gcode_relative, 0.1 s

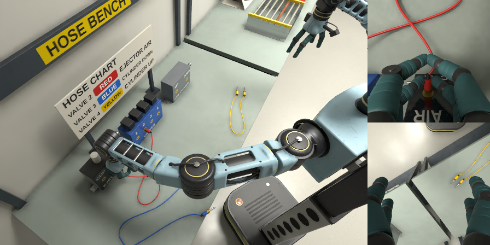R 404 -178 315, 0 0 -100, 0 100 0, 112, tips 19 -66 131, 19 66 131, -19 66 131, -19 -66 131. L 375 679 66, 0 -1 -100, -49 87 0, 0, tips 19 3 131, 19 -7 132, -19 -12 131, -19 11 130. Base. Camera -44 647 913, 49 -28 -82, -49 -87 1

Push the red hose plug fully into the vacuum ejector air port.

T2 G91 G1 X1.6 Y0.2 Z0.6
